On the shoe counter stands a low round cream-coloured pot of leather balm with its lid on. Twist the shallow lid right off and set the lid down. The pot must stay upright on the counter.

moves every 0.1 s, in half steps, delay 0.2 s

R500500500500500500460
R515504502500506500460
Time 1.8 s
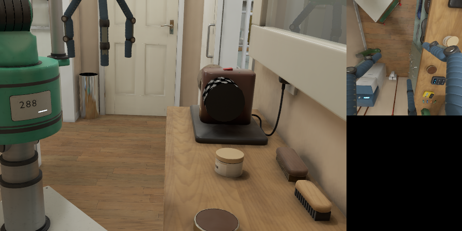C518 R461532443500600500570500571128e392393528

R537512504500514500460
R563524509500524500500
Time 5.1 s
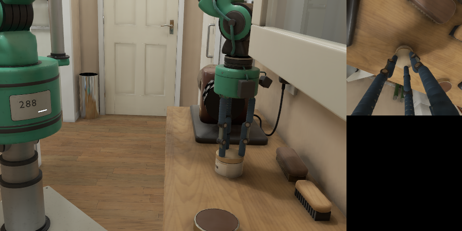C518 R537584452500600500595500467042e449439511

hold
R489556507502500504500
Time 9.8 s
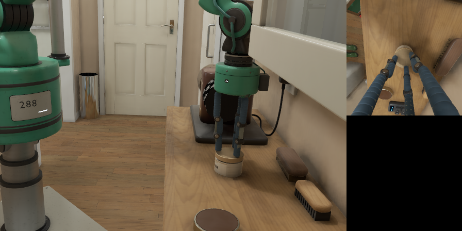C518 R537583452500600500558500581041e448439511

R500498500500500500540
R500500500500500500540
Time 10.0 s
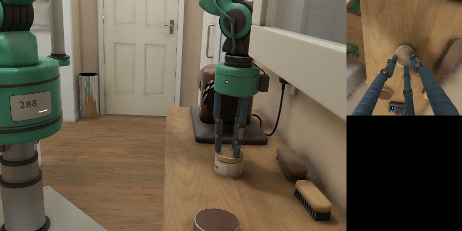C518 R537583452500600500558500581041e448439511

R499500502500500500540
R500500500500500500540
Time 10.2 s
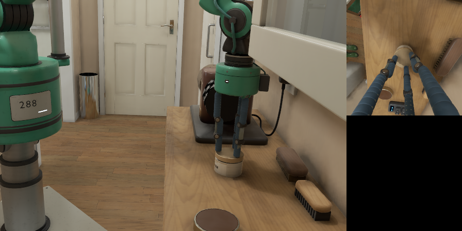C518 R537583452500600500558500581041e448439511

R500500500500500500535
hold
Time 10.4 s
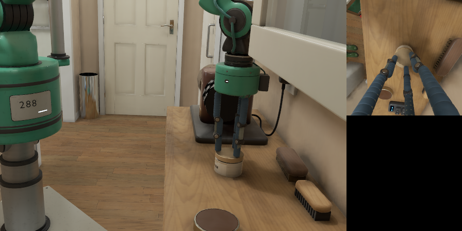C518 R537583452500600500558500581047e448439511

hold
R499502502
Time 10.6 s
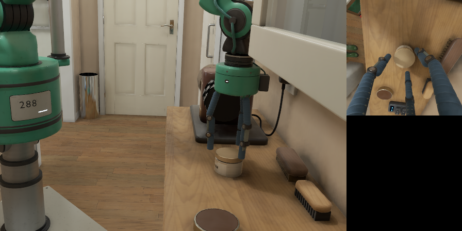C518 R537583452500600500558500581081e448439511

R499510502
R499518502
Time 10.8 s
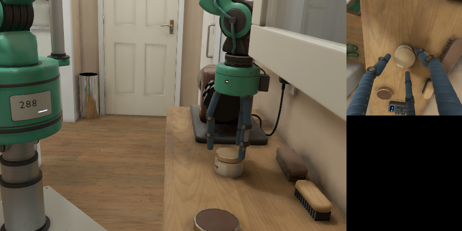C518 R537583452500600500558500581082e448439511

R500518500
R500510500
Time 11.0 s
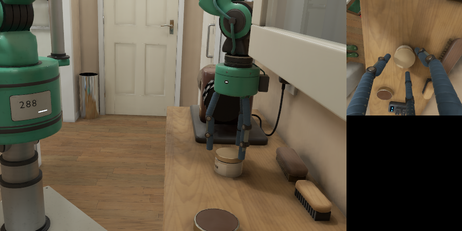C518 R537584452500600500558500581082e448439511

hold
hold
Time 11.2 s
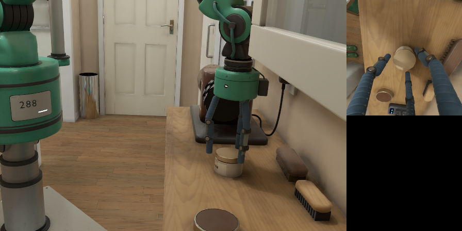C518 R536586452499600500558500581082e449440511

hold
R500500500500500500460
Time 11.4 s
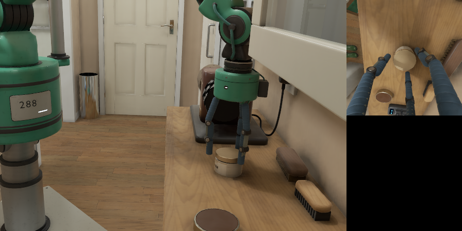C518 R537587452500600500558500581082e449440511

R500500500500500500460
R500500500500500500460
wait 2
R498498499500500500460
